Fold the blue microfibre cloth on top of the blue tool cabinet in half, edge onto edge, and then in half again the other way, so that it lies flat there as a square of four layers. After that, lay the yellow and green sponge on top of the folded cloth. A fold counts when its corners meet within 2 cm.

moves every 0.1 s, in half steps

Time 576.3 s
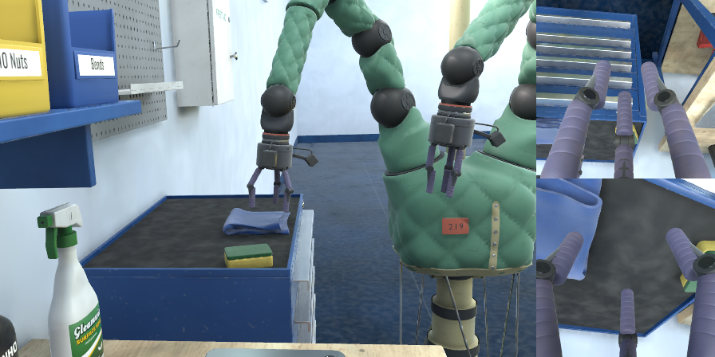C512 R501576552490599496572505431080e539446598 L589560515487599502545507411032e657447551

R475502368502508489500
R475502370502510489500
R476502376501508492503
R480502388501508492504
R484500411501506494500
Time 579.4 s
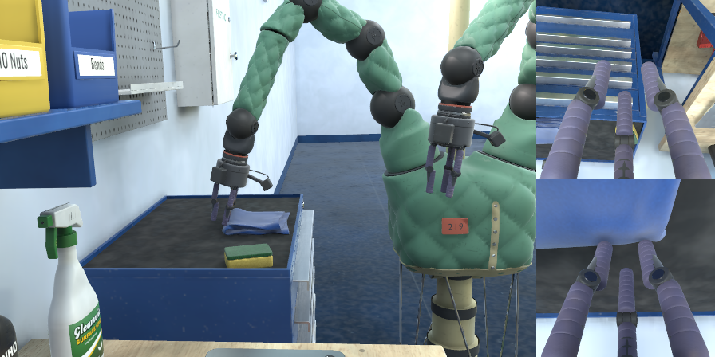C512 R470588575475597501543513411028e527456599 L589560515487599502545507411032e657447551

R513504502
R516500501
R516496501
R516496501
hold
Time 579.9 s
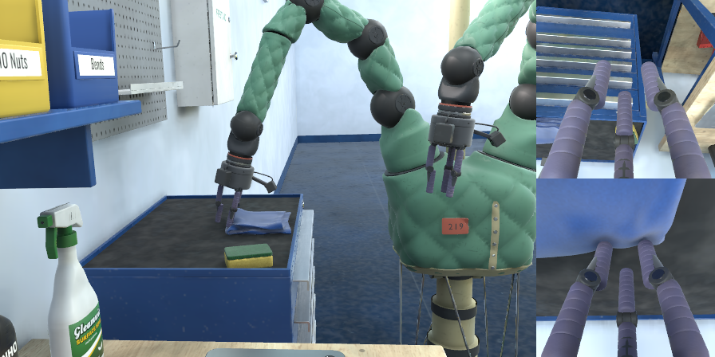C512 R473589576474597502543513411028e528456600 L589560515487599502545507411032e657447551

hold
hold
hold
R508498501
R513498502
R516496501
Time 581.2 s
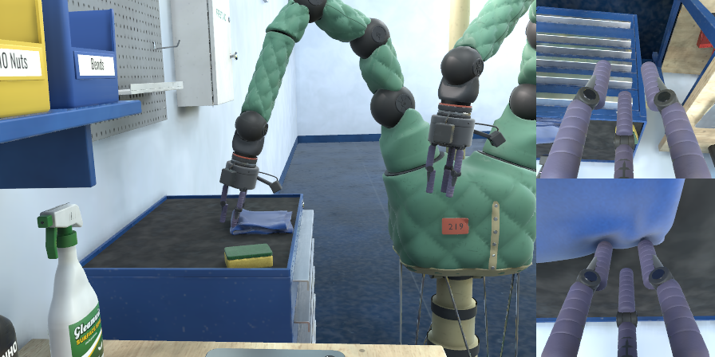C512 R476589575474597502543513411028e530456600 L589560515487599502545507411032e657447551

R504460501500500500507
R505442493
R509436480500498498523
R519446446501492494500
R528460414502488487531
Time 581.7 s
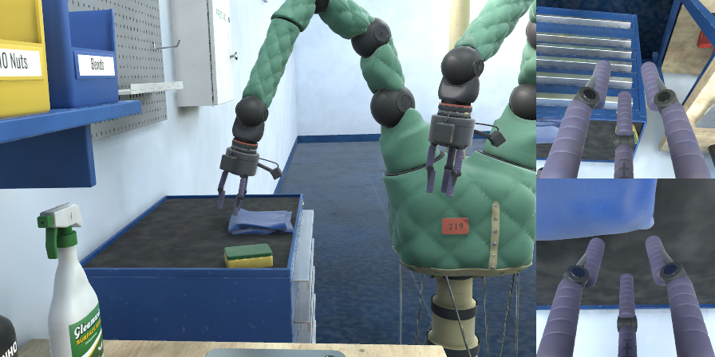C512 R477579572475597501544513411051e535450601 L590560515487599502545507411032e657447551

R537474388503484483500
R539480375503482481513
R542486371501482482500
R542490371501484482507
R542496371499484484500
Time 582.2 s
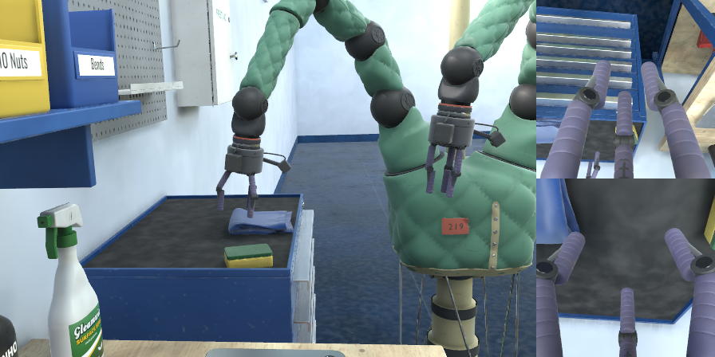C512 R484576546487599501556508417081e532452591 L589560515487599502545507411032e657447552

R543500373499484484504
R539504377497486484500
R537504388498488486500
R529504412498490490500
R523500435499492492500
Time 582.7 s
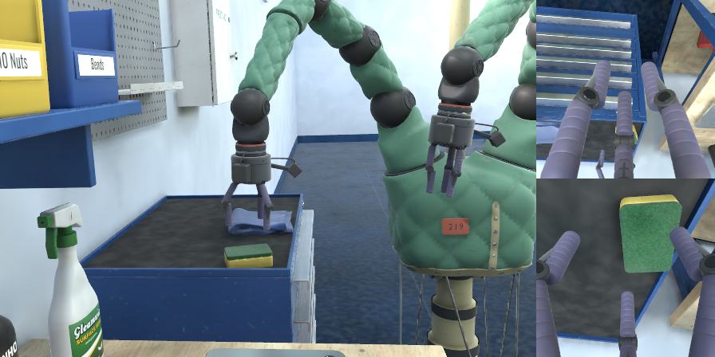C512 R492577521498600501564502423085e528458578 L589560515487599502545507411032e657447552

R514498465
hold
hold
hold
hold
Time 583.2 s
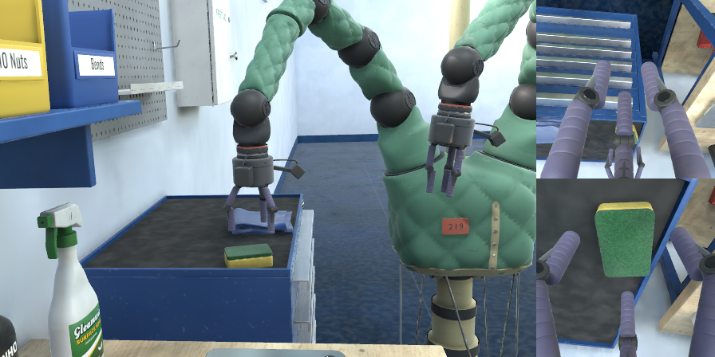C512 R494577516500600500566500425085e528460575 L589560515487599502545507411032e657447552

R490510500
R479522496
R468540493
R466548494
R475552496
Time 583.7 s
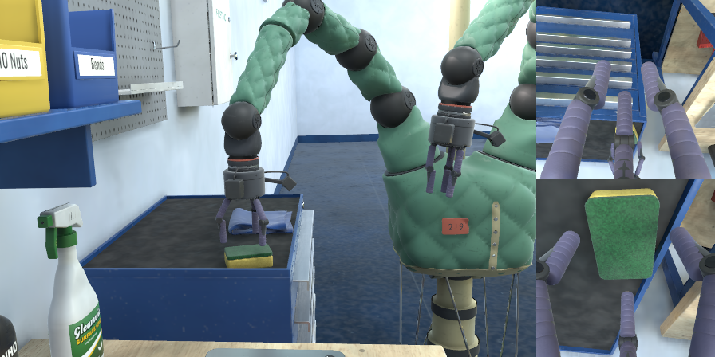C512 R488584515500600500566500425085e525465572 L589560515487599502545507411032e657447552

R488550500
R498546502
R502540502
R502526502
hold
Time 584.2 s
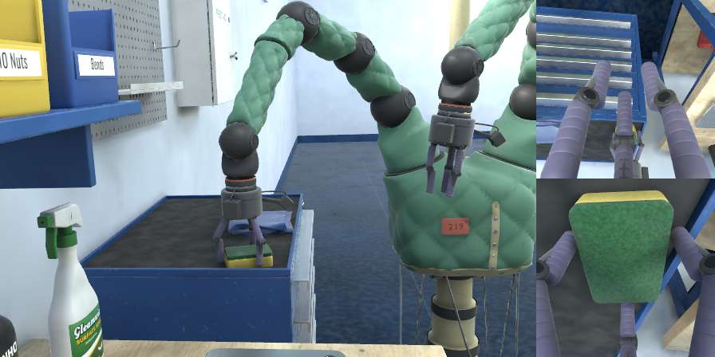C512 R487594515500600500566500425085e521471568 L589560515487599502545507411032e657447552

hold
R502496502498498500472
hold
R502496502500500500500
hold
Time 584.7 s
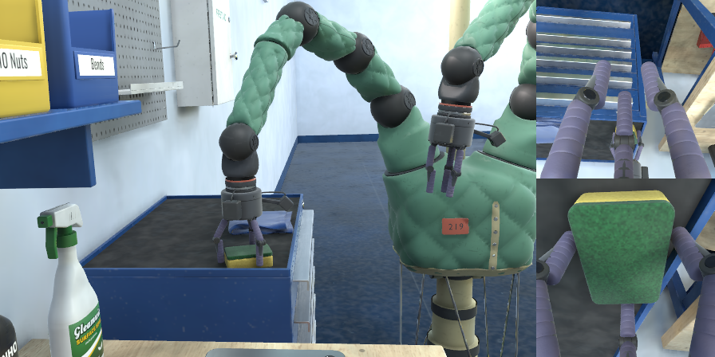C512 R487594515500600500566500425085e521471569 L589560515487599502545507411032e657447552

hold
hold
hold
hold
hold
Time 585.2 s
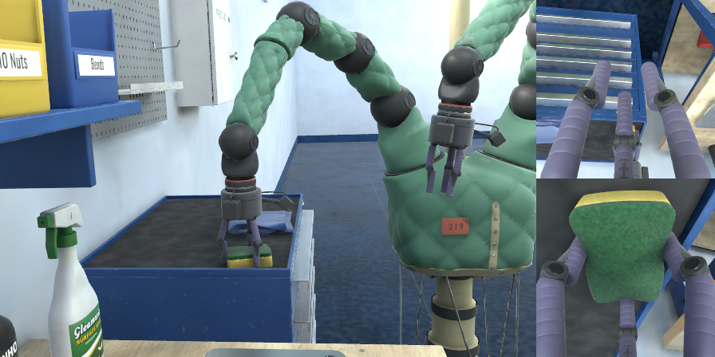C512 R487593515500600500566500425060e521471568 L589560515487599502545507411032e657447552

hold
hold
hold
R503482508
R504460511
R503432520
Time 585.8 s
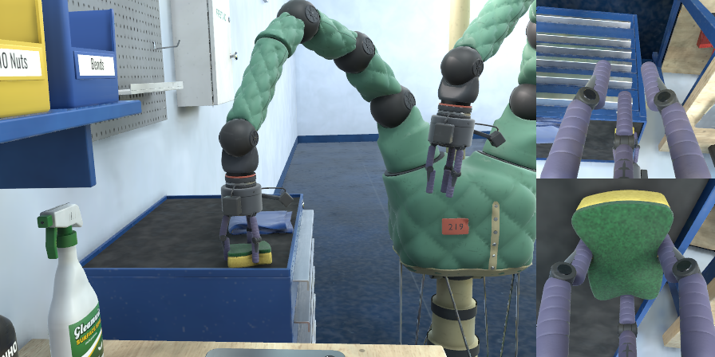C512 R487590516500600500566500425058e522470569 L589560515487599502545507411032e657447552

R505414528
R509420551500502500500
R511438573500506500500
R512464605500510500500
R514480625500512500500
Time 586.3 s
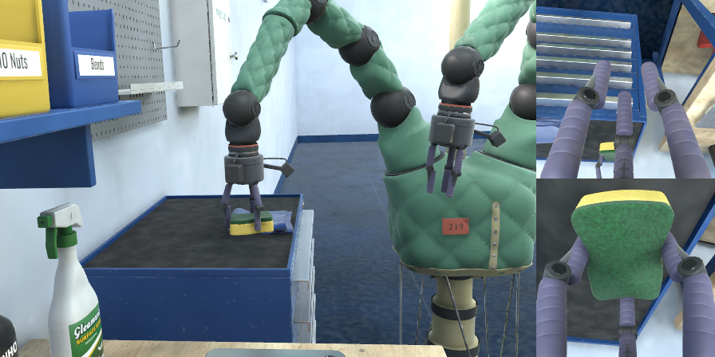C512 R489578529500600499563500422064e527458580 L589560515487599502545507411032e657447552

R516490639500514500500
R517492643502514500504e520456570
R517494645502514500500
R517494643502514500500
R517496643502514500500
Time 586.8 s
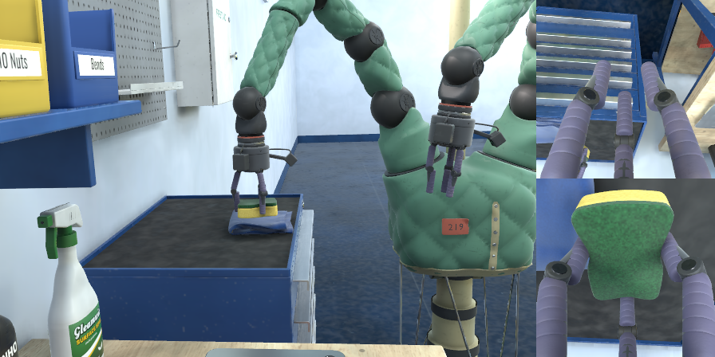C512 R492577559500600499555500416060e533449596 L589560515487599502545507411032e657447552

R517494643502516500500
R517496641502514500508
R515500633500514500500
R513516609500510500500
R511534583
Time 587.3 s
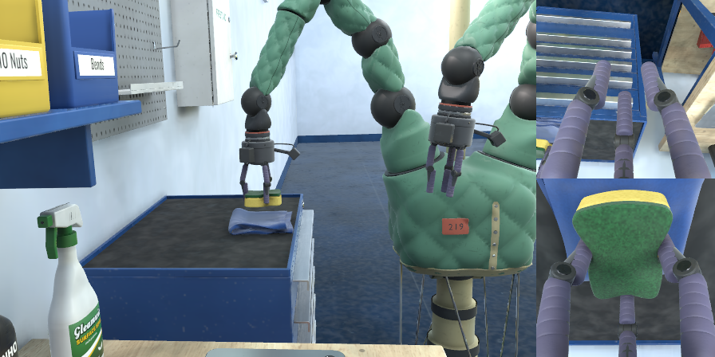C512 R494578586500600499547499412059e539444606 L590560515487599502545507411032e657447552

R508548556
R505554538
R504548522
R502536512
R503520506
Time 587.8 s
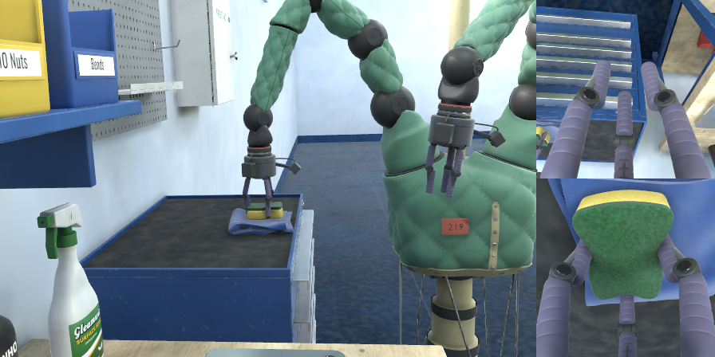C512 R495588592500600499546499411059e533449606 L589560515487599502545507411032e657447552

hold
hold
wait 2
R502500502500502500535
hold
hold
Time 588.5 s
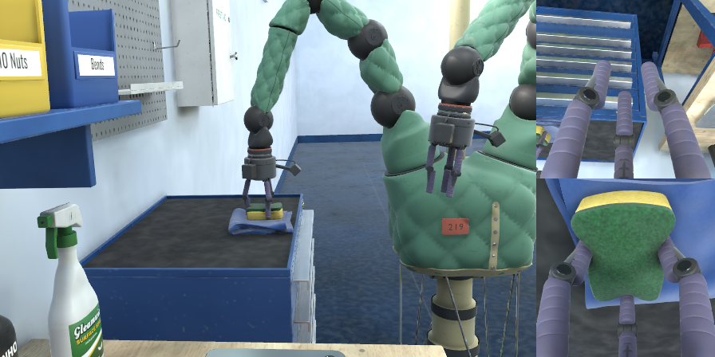C512 R495589592500600499546500411059e532450606 L589560515487599502545507411032e657447552

hold
hold
hold
hold
hold
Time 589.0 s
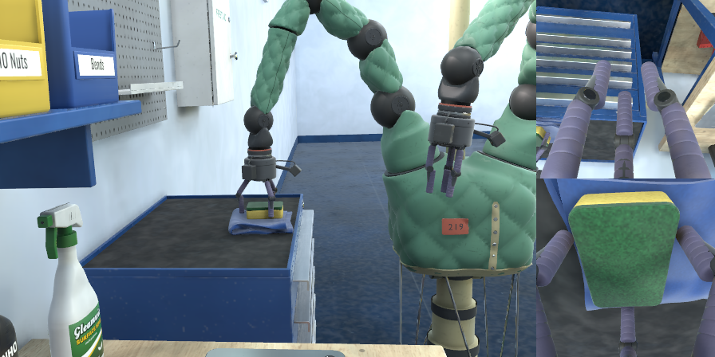C512 R495589592500600499546500411094e532450606 L589560515487599502545507411032e657447552

R502486502
R502470502
R502448502
R500430502
R494418501500498500503
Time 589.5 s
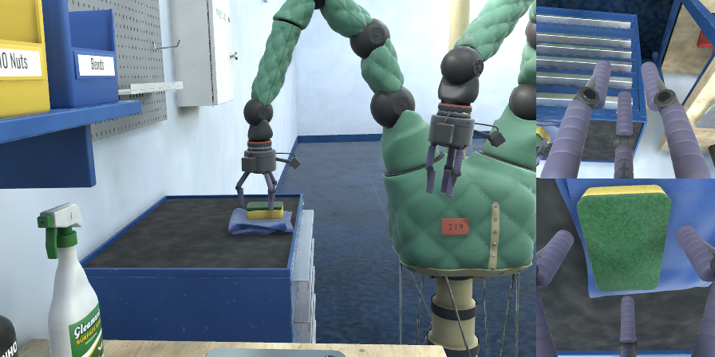C512 R495583592500600499546500411094e537446607 L589560515487599502545507411032e657447552

R482410499
R467408498500500500507
R451408496
R448418495
R457434497
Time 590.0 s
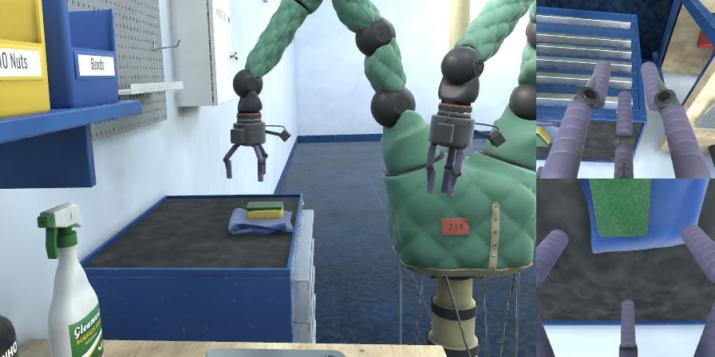C512 R487564592499600500546500411101e546440609 L589560515487599502545507411032e657447552

R471456499
R486476500
hold
hold
hold
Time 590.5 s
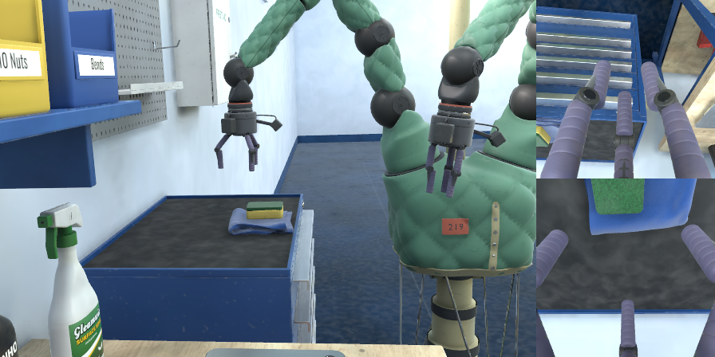C512 R483559591499600500546500411101e546439609 L589560515487599502545507411032e657447552

hold
hold
hold
hold
hold
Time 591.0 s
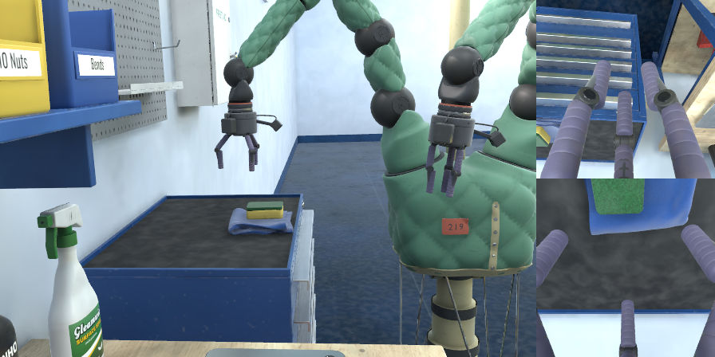C512 R484559591499600500546500411101e546439609 L589560515487599502545507411032e657447552

hold
hold
hold
hold
hold
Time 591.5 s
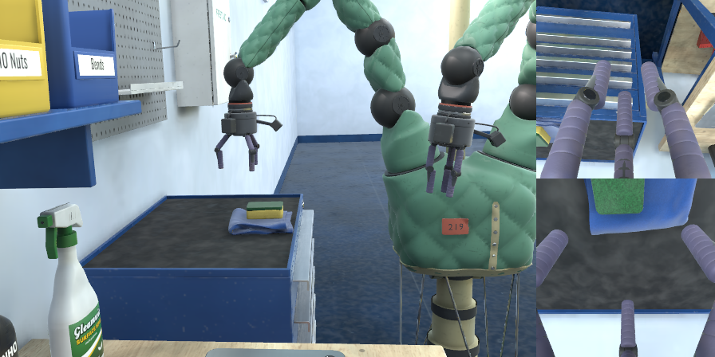C512 R484559591499600500546500411101e546439609 L589560515487599502545507411032e657447552

done
